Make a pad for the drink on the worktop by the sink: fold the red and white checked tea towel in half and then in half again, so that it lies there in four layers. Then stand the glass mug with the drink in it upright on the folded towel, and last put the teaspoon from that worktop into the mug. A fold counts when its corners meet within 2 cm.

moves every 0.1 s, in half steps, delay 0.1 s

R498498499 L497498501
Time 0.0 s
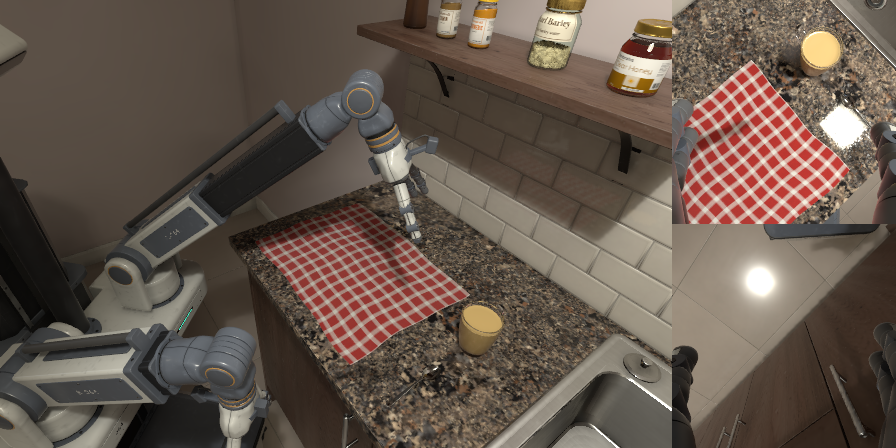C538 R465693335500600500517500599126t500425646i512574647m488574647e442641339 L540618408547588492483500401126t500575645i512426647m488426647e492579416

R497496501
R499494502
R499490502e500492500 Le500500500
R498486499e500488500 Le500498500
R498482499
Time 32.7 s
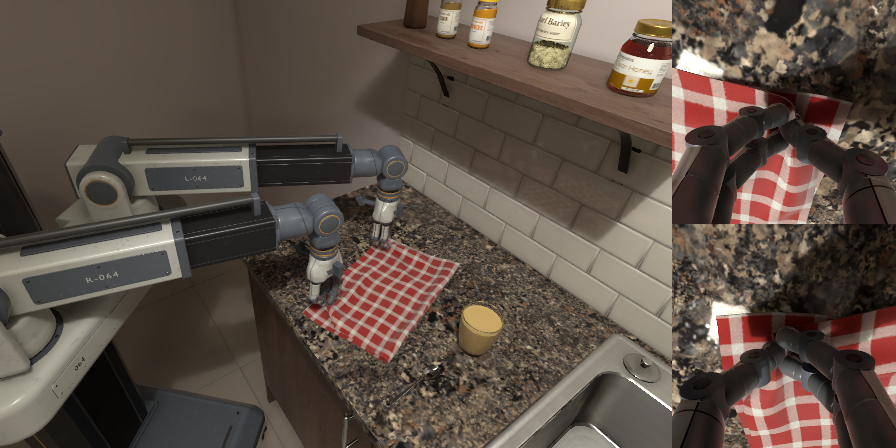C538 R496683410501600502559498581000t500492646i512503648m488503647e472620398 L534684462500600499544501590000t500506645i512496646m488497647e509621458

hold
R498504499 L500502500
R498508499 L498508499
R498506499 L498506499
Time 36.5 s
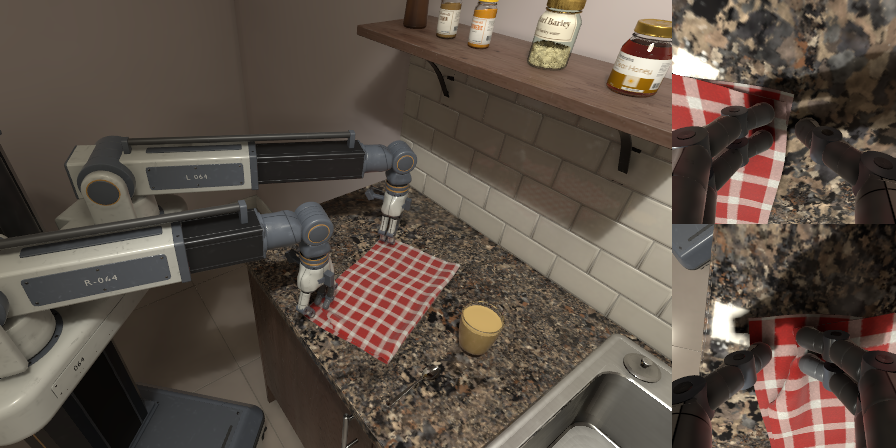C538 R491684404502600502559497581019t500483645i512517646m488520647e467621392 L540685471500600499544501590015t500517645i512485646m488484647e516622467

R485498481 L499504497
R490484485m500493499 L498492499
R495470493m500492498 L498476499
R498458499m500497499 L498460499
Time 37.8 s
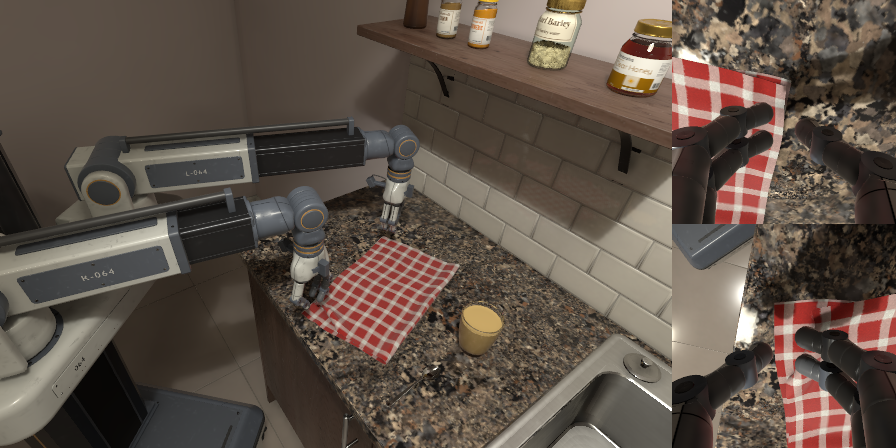C538 R489674401501600502560498580016t500483645i512516646m488516647e466613391 L540675471500600499544501590016t500517645i512484646m488484646e516613466

R516516525501534498500
R516516525501536498500
R514518524503536499500
R510518519503532499500
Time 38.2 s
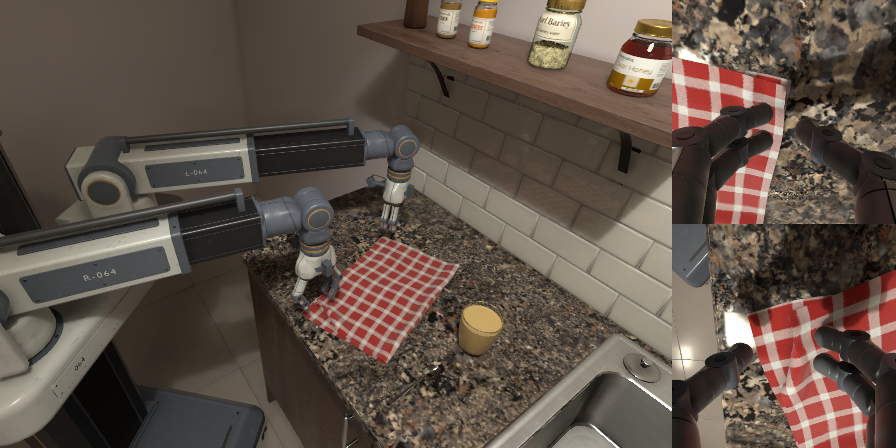C538 R493677407503600502578497562048t500466646i512532646m488532647e469616396 L540675471500600499544501590016t500517645i512484646m488484646e516613466

R505516512501518498500m500501500
R502514505
R499514502
R498516499
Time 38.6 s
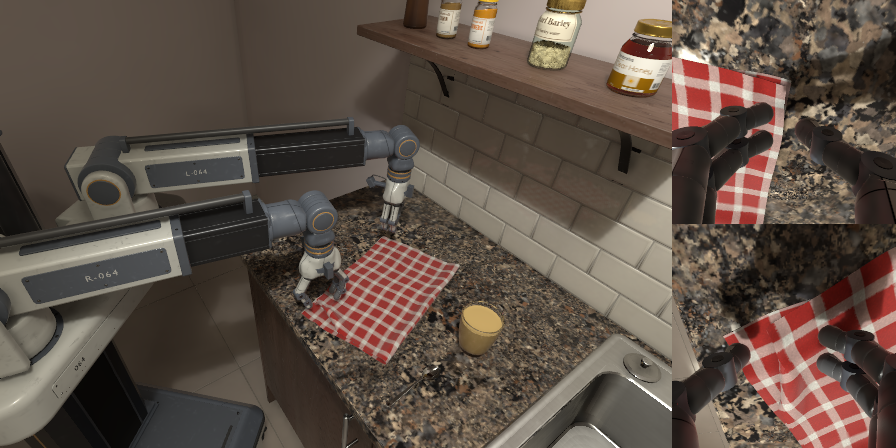C538 R495682409504600502585496553050t500466646i512533646m488533647e470619397 L540675471500600499544501590016t500517645i512484646m488484646e516613466

R498516499
R498514499
R498508499
hold
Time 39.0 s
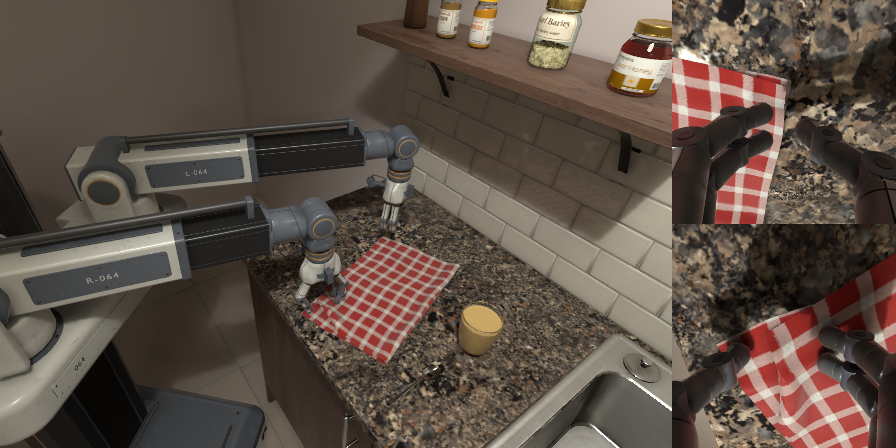C538 R495685409503600502585496553050t500466645i512533646m488533647e470622397 L540675471500600499544501590016t500517645i512484646m488484646e516613466

hold
R502504501t500490500i500508500m500509500
R504504502t500479500i500517500m500517500
R505504503t500467499i500524500m500524500
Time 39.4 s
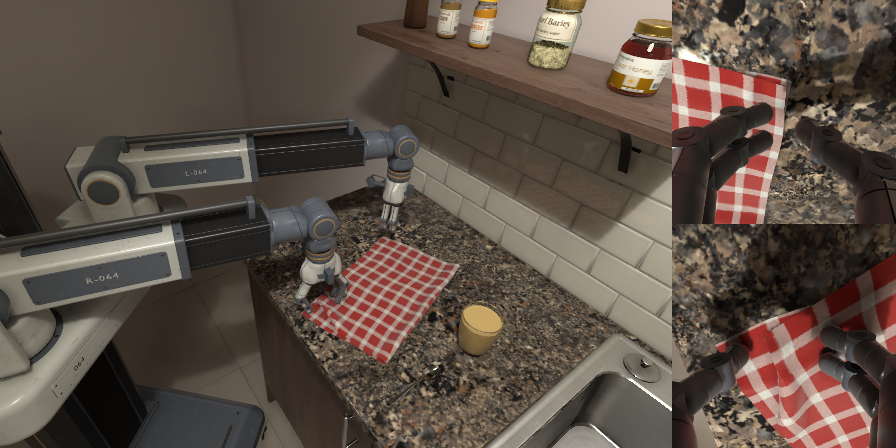C538 R495685409503600502585496553061t500461645i512539647m488540647e471622398 L540675471500600499544501590016t500517645i512484646m488484646e516613466

R504504502t500460496i500525500m500525500
R502504501t500467494
R502502501m500509499
R504500502500500500500t500493497
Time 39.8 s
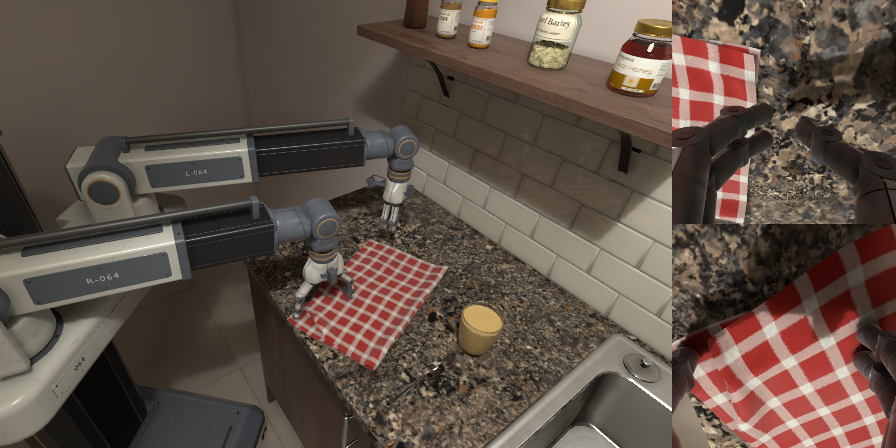C538 R496686410503600502585497553124t500422641i512563647m488563647e472622398 L540675471500600499544501590016t500517645i512484646m488484646e516613466

R503498504t500501501
R503498504t500511505
R505498503t500513505m500501500
R505498503t500512504
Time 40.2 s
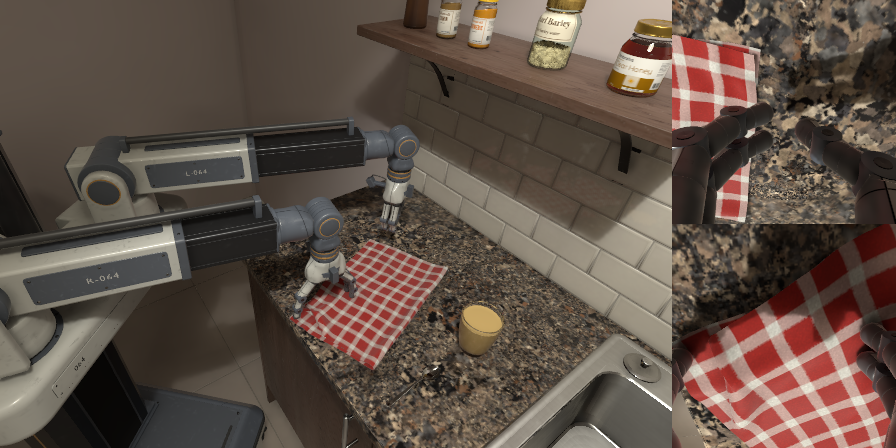C538 R497686411503600501585497553121t500426643i512564647m488564647e473622399 L540675471500600499544501590016t500517645i512484646m488484646e516613466

R505500503t500511504i500497501m500496501
R505500503t500516505i500491502m500490502
R505500503t500523504i500485502m500484502
R505502503t500523503i500486501m500486501
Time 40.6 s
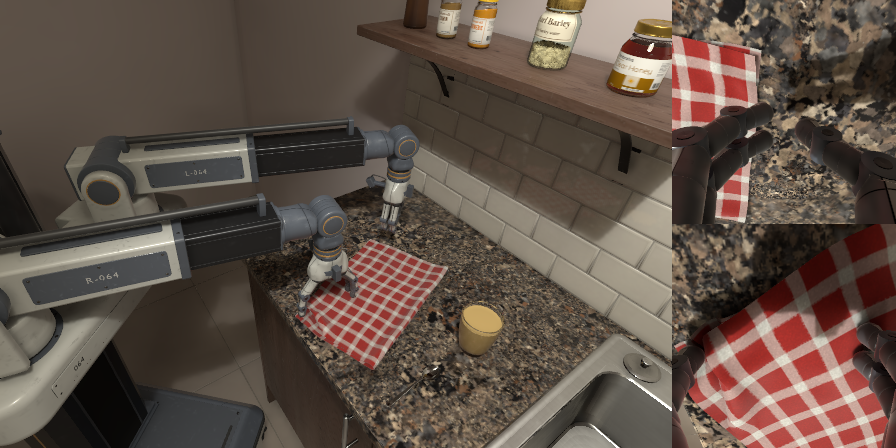C538 R498685411502600501585498553105t500435646i512557648m488556648e475622400 L540675471500600499544501590016t500517645i512484646m488484646e516613466

R507504504t500517502i500492500m500492500
R507506504t500509500i500498499m500498499
R507506504t500505500
R505506503502500496500t500504499
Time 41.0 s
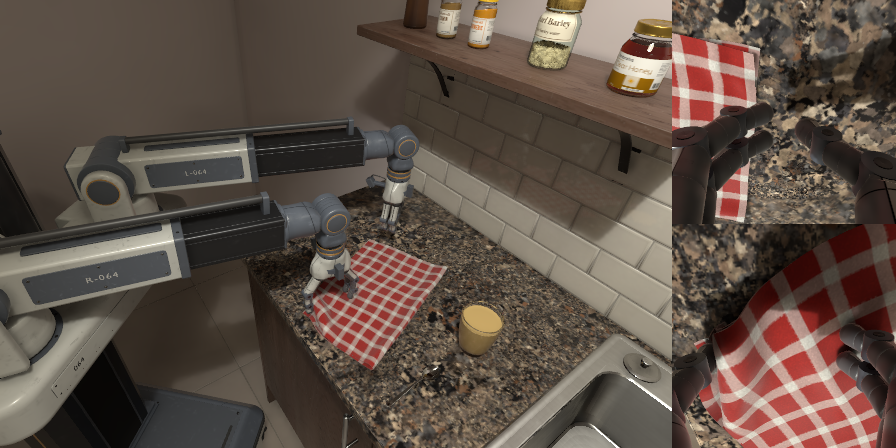C538 R500685412501600501585499553087t500444647i512549648m488548648e476622401 L540675471500600499544501590016t500517645i512484646m488484646e516613466

R505504503t500505499i500499499m500500499
R505504503m500499499
R505504503i500499499
R504502502t500505500i500499500m500499500
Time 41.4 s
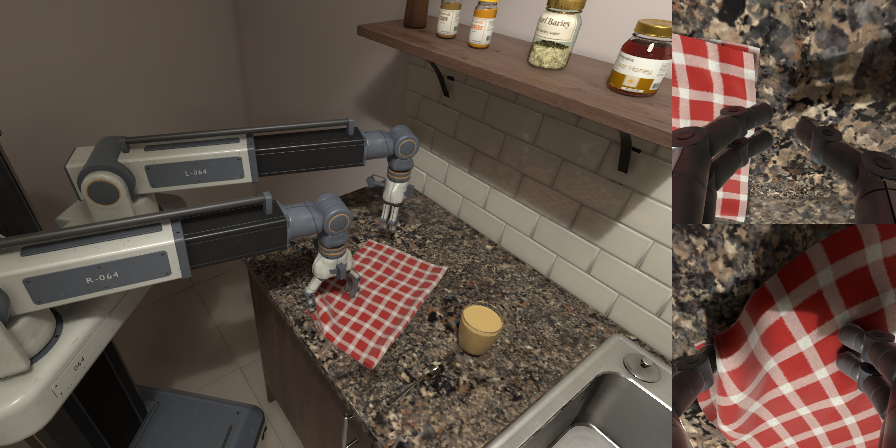C538 R501685413502600501585498553085t500446645i512547647m488547647e477622402 L540675471500600499544501590016t500517645i512484646m488484646e516613466

Rm500499500
Ri500499500
Rm500499500
R498500499t500507501i500497500m500497500 Lt500505500i500496500m500495500
R497484496t500519499i500488499m500488499 L495498497t500510500i500490500m500490500
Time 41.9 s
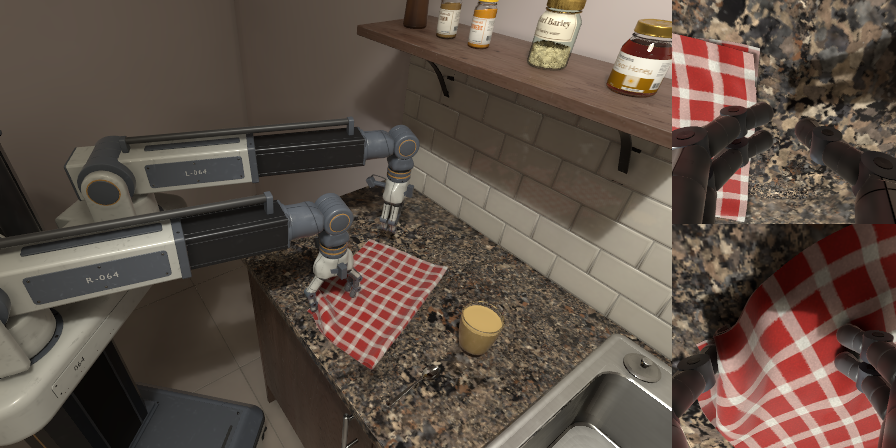C538 R501685413502600501585498553081t500448645i512546647m488546647e477622402 L540675471500600499544501590017t500518645i512484646m488484646e516613466

R496468495t500532496i500478497m500478497 L492498493500502500500
R495454493t500538491i500471495m500471495 L490496490
R499450493500504500500t500534489i500470493m500470493 L488496489500502500500m500497500
R510460494503524499500t500496503i500501502m500501502 L487496491500502500500
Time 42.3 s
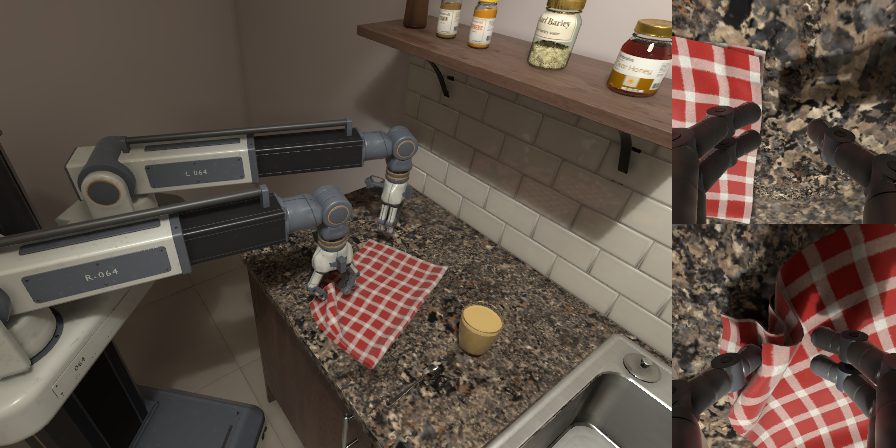C538 R501677412502600501585497552014t500487639i512518643m488518642e477615401 L539675470500600499545501589035t500527645i512475646m488475646e514613465

R520476497508548498500t500495505i500502503m500502503 L485496490500502500500
R530486500511568497500t500502502i500497501m500498501 L484496487500502500500
R539490503511578497500t500492503i500505502m500505502 L484496484500504500500
R542492502512580500500 L484496484
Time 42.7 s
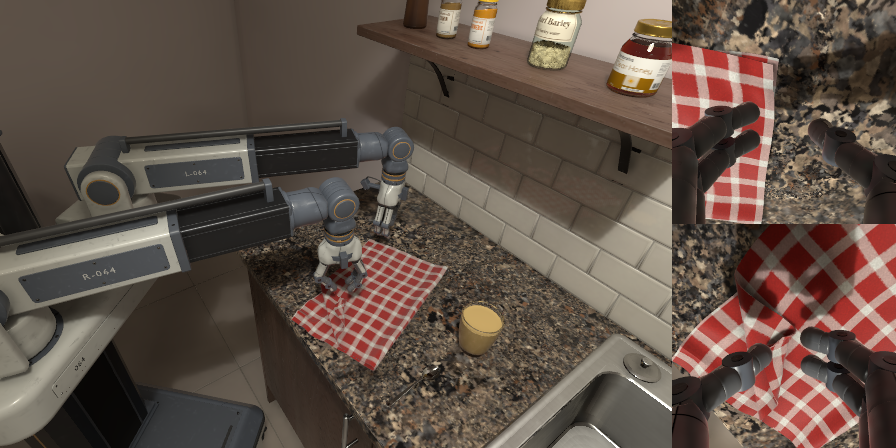C538 R508674412506600506599494508015t500485642i512517645m488517645e481613399 L536675467500600499547501588035t500527645i512474646m488474646e511613463

R527494501509552500500 L490496490500502500500
Rt500494501
Rm500502500
R498498499500500500500
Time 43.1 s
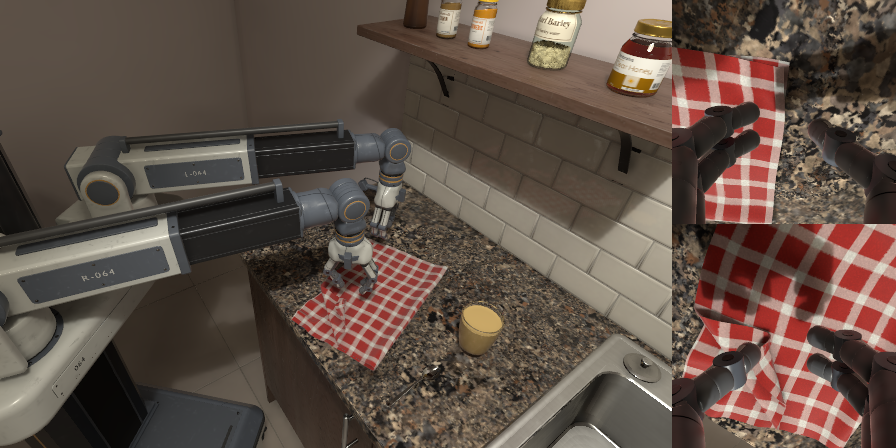C538 R511673413507599508599494485035t500473645i512525647m488525647e484612398 L535675466500600499548501588035t500527645i512474646m488474646e510613462

hold
hold
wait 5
R506496501503516499500 L495498497
R515494501506534501500 L492498493
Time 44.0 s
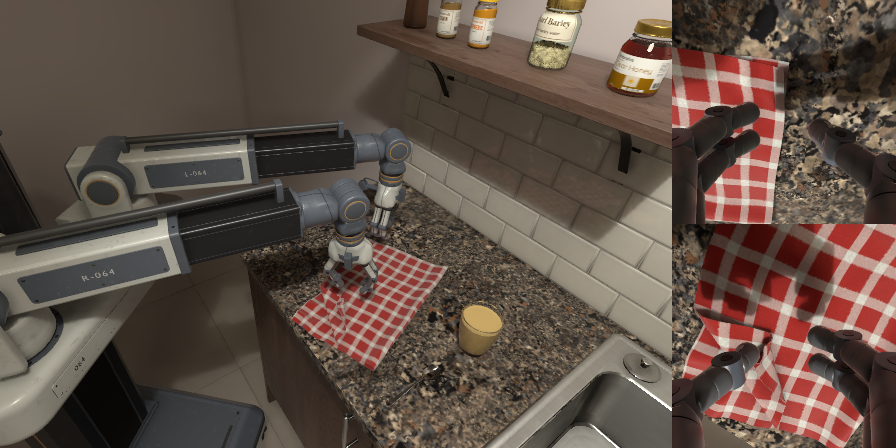C538 R512673413507599508599494484036t500473646i512525647m488526647e484612398 L535675466500600499548501588035t500527645i512474646m488474646e510613462

R527494501511552501500 L490498490500502500500
R536494501513566500500 L488498489500504500500
R542494502517576502500 L486500488
R544494503518582505500 L486500488500502500500
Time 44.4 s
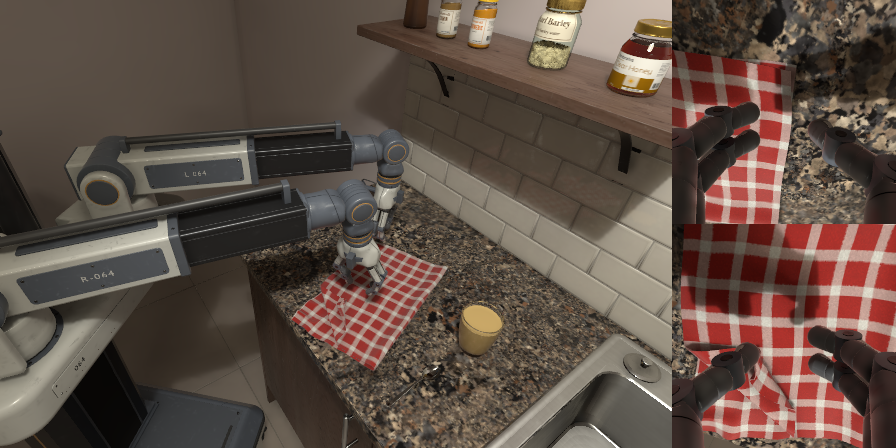C538 R518672413510599513583498444036t500473646i512525647m488526647e490612396 L533675464500600499549501587035t500527645i512474646m488474646e508614460

R545494504519584506500 L484500487500504500500
R544496503519584506500 L484500487
R545498502521582507500 L484500487500502500500
R544500503525582509500 L484500487500504500500
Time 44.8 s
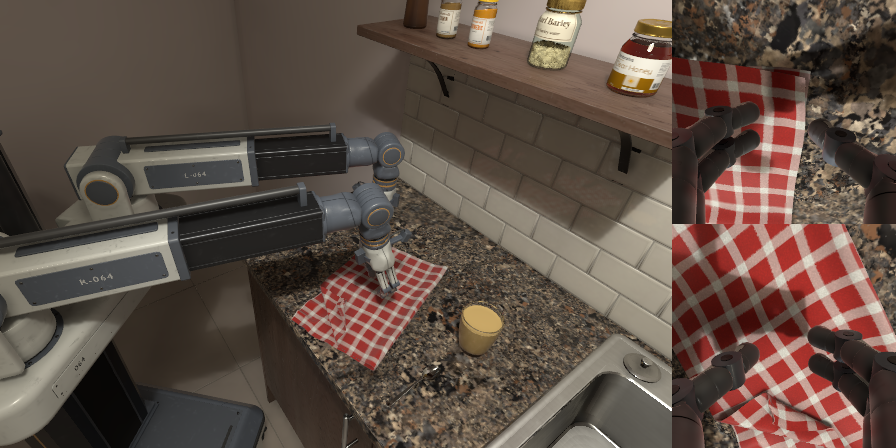C538 R529672415515597518535512407036t500473646i512525647m488526647e497613394 L530676462500600499551501586035t500527645i512474646m488474646e505614458

R545502504524582511500 L484500487
R546504503524582511500 L484500487500502500500
R546504503526578512500 L484502487500502500500
R545504504525570513500 L484502487500504500500
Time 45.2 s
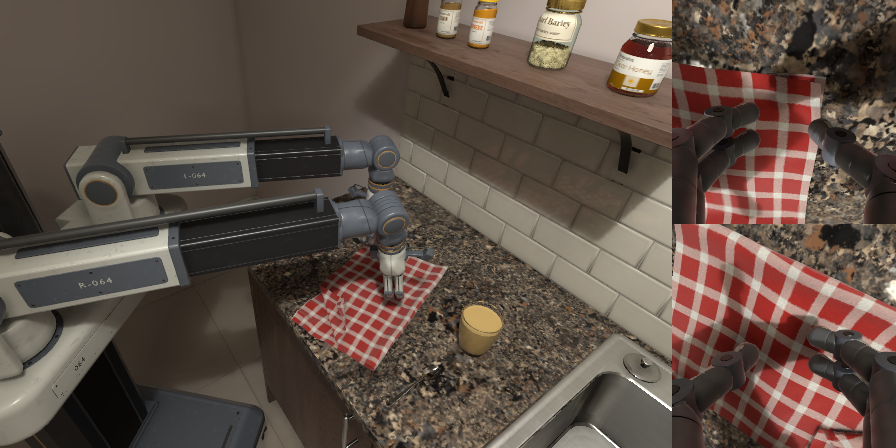C538 R539673416520595525474530408036t500473645i512525647m488526647e504615392 L527677459499600499553501585035t500527645i512474646m488474646e502615455

R537502504519554511500 L487500491
R527502501512538507500 L490498493
R512498500508522502500
hold
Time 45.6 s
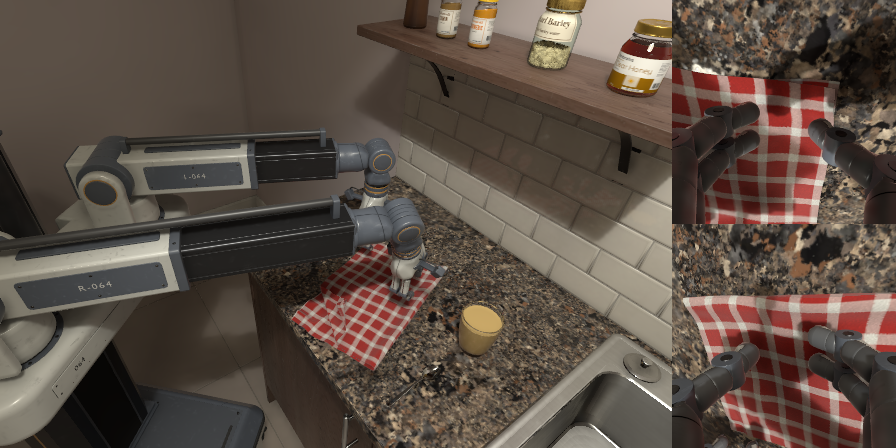C538 R547675417523593528441537428036t500473645i512525647m488526647e509617392 L525677457499600499554501584035t500527645i512474646m488474646e500615454

hold
R498498499
R498500499 L498500499
R498510499 L498510499
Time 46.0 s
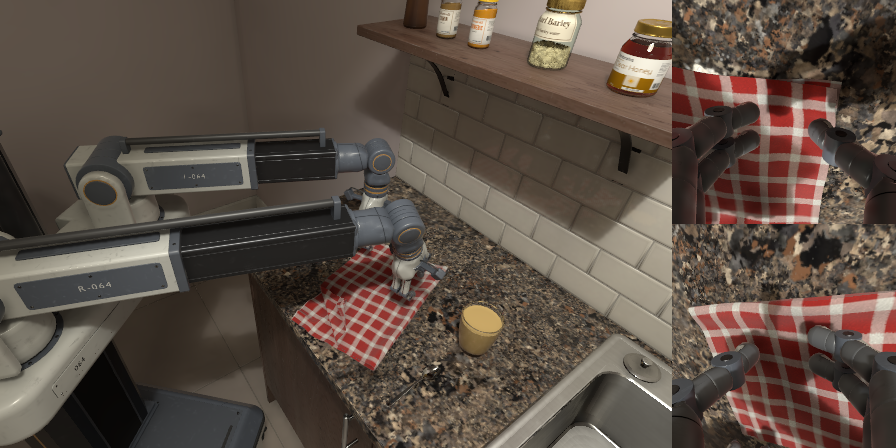C538 R547675417524593529440538429036t500473645i512525647m488526647e509617392 L525677457499600499554501584035t500527645i512474646m488474646e500615454

R498520499 L499522497
R498526499 L499526497
R498524499 L499524497
R497522501 L498522499
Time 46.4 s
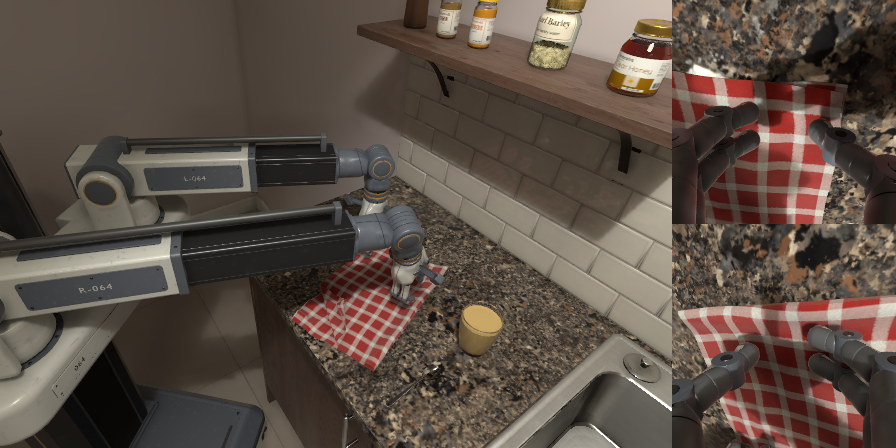C538 R547680416524593529440538429036t500473645i512525647m488526647e509622392 L525682457499600499554501584035t500527645i512474646m488474646e501620454

R497518501 L498518499
R498508499 L498508499
hold
hold
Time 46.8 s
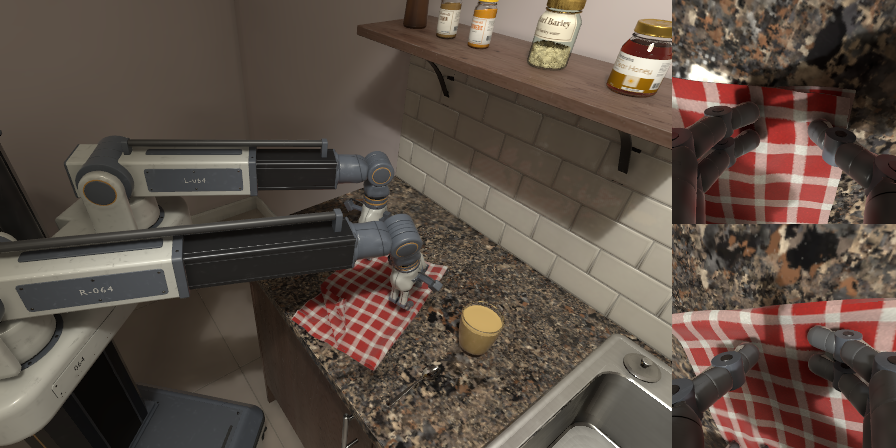C538 R547683417524593529440538429036t500473645i512525647m488526646e509624392 L525685457500600499554501584035t500527645i512474646m488474646e501622454

hold
R498500499
R498504499i500501500
Lt500501501i500500501
Lm500499501
hold
Ri500503500m500502501
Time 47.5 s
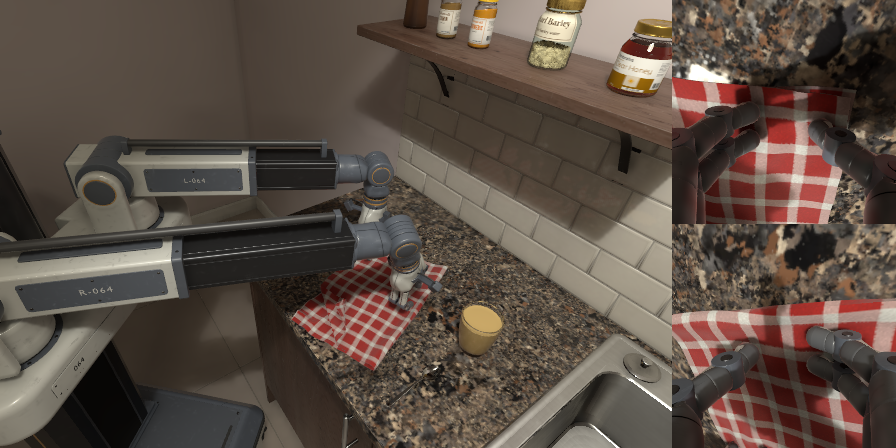C538 R547683416524593529440538429035t500473646i512525646m488525646e509624392 L525685457500600499554501584035t500527646i512474647m488474647e501622453

Lt500496500i500504500m500504500
L496504498t500494500i500505500m500506500
Ri500503501 L494504494i500506500
Ri500503501m500503501 L495506493t500494500i500505500m500506500
L495506493t500495500i500505500m500506500
Ri500504501 L495506493t500495500i500505500m500506500
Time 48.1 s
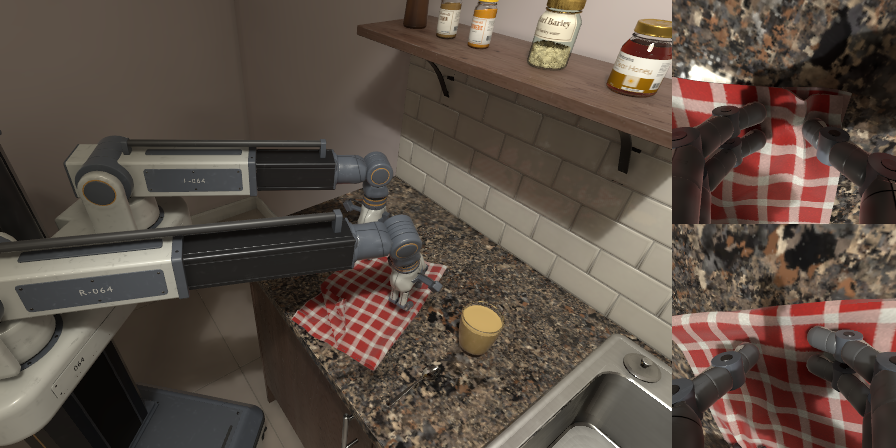C538 R547683416524593529440538429035t500473646i512525646m488525646e509624392 L525685456500600499554501584024t500521646i512480647m488480647e500622453

L495506493t500495500i500505500m500506500
Rm500504502 L495506493t500495500i500505500m500506500
Ri500504502 L492506493t500495500i500505500m500505500
L492506493t500495500i500504500m500505500
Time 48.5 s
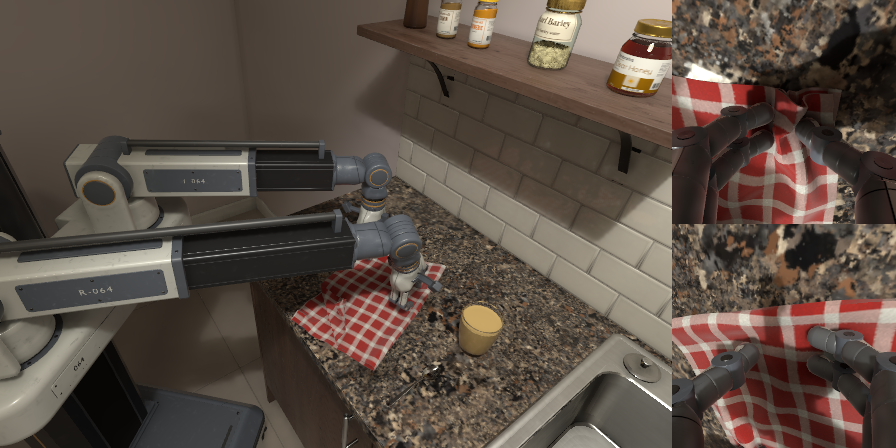C538 R547683416524593529441538429036t500473646i512526646m488525646e509624392 L524685455500600499554501584012t500516645i512486646m488487647e499622452

L495506493t500495500i500504500m500505500
Rm500504501 L495506493t500496500i500504500m500505500
L495506493t500496500m500505500
L496506495t500496500i500503500m500505500
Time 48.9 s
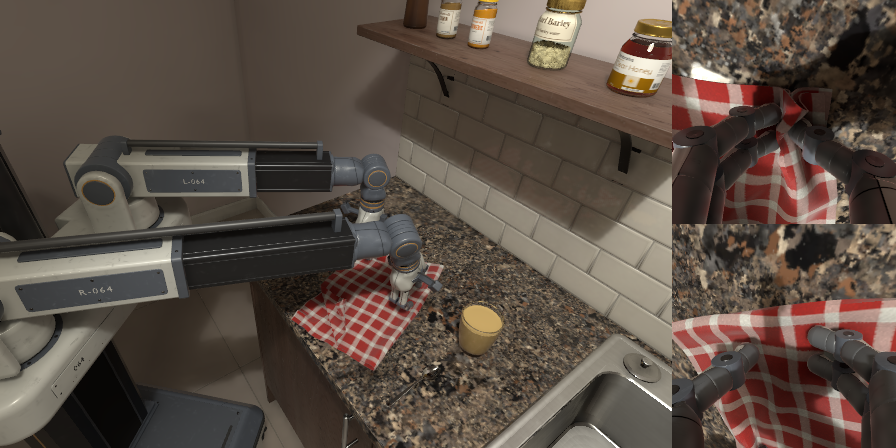C538 R547683416524593529440538429036t500473646i512526647m488525647e509624392 L523685453500600499554501584001t500510645i512491646m488492646e498622450

Lt500501500i500503500m500505500
Lt500501500i500504501m500505500
Rm500505500 Lm500501500
Ri500504500 Li500504500
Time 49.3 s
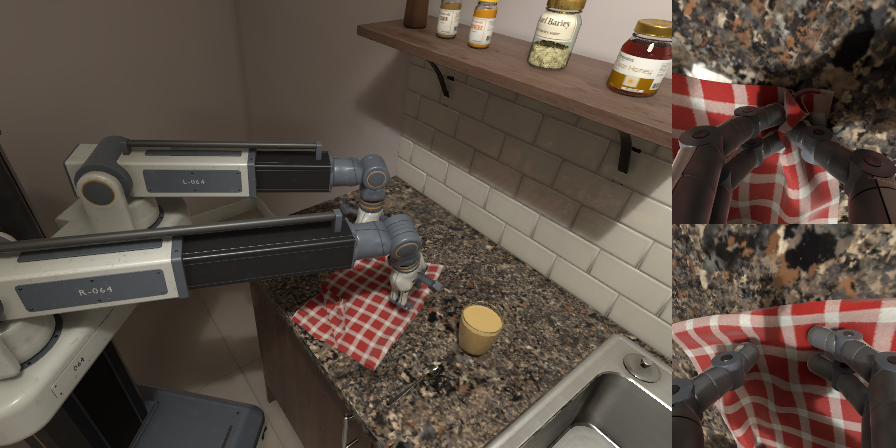C538 R547683416524593529440538429036t500473646i512526647m488525647e509624392 L523685453500600499554501584000t500512645i512494647m488496647e498622450

Li500505500
Lt500493497i500506497m500507497
Lt500480490i500515492m500516492
Ri500504501m500504501 Lt500470481i500523486m500525486
Lt500469480i500523486m500525485
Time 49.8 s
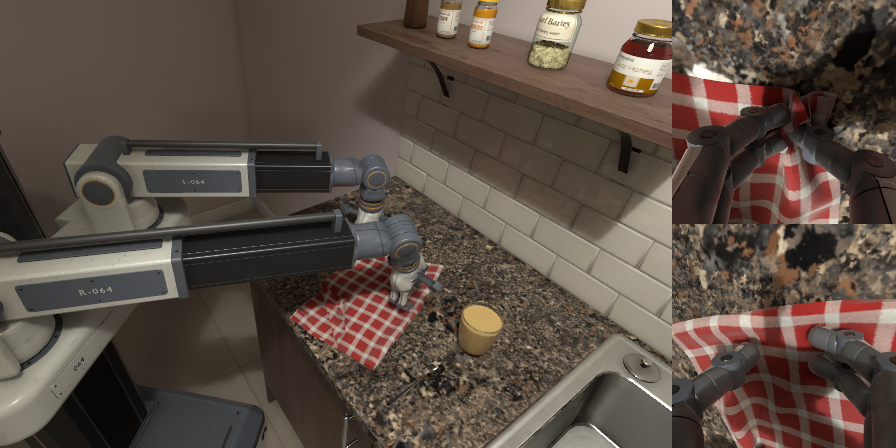C538 R547683417524593529440538429036t500473646i512526646m488526646e509624392 L523685453500600499554501584000t500510644i512498646m488497646e498622450

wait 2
R496504495 L495500497499502502500
R488504489499500502500m500504502 L492490493499504502500
R478504481499502502500 L487486486500506500500
R469504474496504503500i500505502 L484486480500510500500
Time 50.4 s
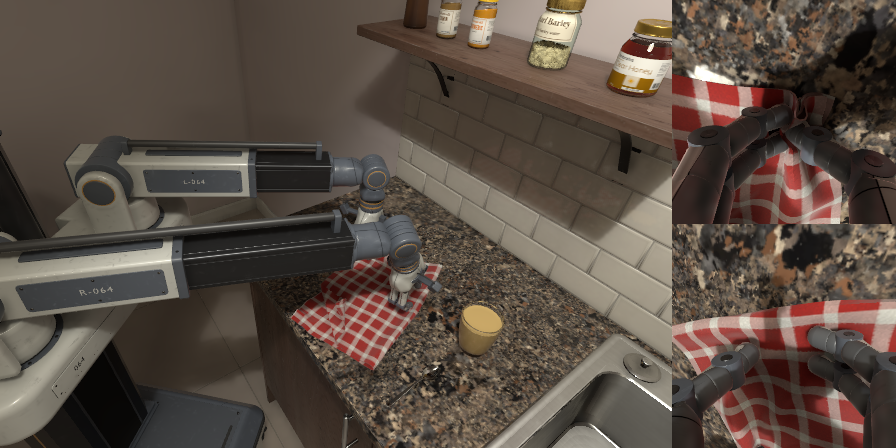C538 R546683415524593528440537429035t500473646i512525646m488525646e507624390 L522684452499600499556502583000t500509644i512498645m488498646e497621449

R459504466496506503500 L478490474500514500500
R450504462496508503500 L475496470500516500500
R446504457495508504500i500506501 L472498469500516500500
R444504456495506504500m500506501 L473498467500518500500
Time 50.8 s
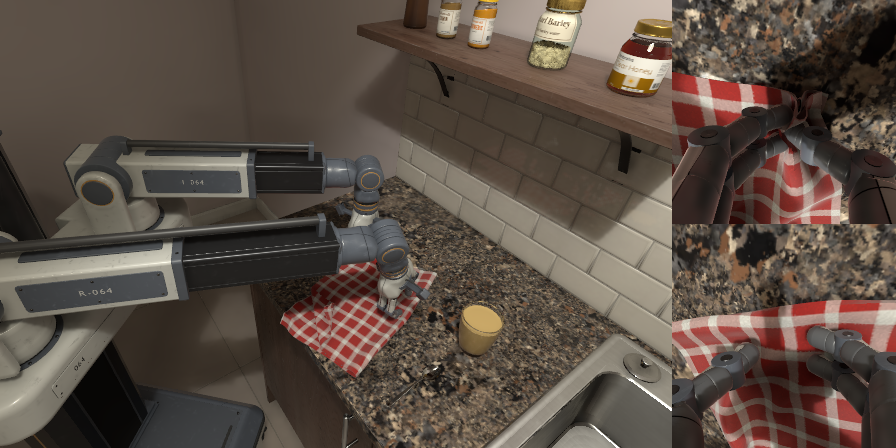C538 R537683408524594525436534431035t500473645i512525647m488525647e498623385 L517683446499600499564501577000t500509644i512498645m488498646e492620444

R443506458497506505500 L473498467500518500500
R442506457497508505500m500507501 L472498469500518500500
R442506459494508506500 L470498468500518500500
R441506461494506506500i500507502 L471498466500518500500
